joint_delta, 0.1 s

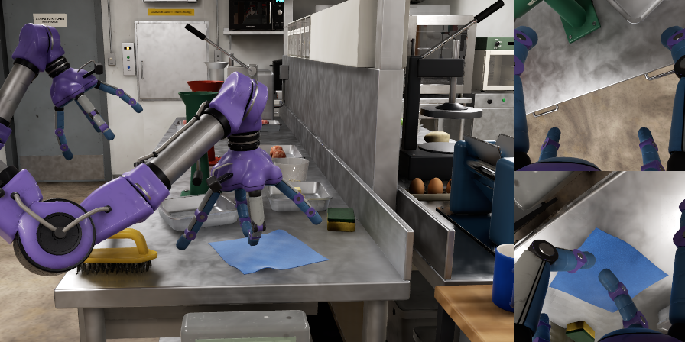R joints 28 28 92 92 -151 3, 611 -434 949, 11 3 -99, 47 88 7, 13, tips 0 -21 173, 133 0 168, 0 12 169, -138 0 164. L joints 30 -11 116 72 -158 143, 629 153 1091, 46 -23 -85, -37 -93 5, 195, tips 0 110 179, 110 0 179, 0 -110 179, -110 0 179. Camera -88 -1166 1308, 68 70 -22, 71 -70 0

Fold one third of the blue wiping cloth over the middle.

R500499499498500498532t500488506i509500493m500520509r492500494 L500500500500500500500
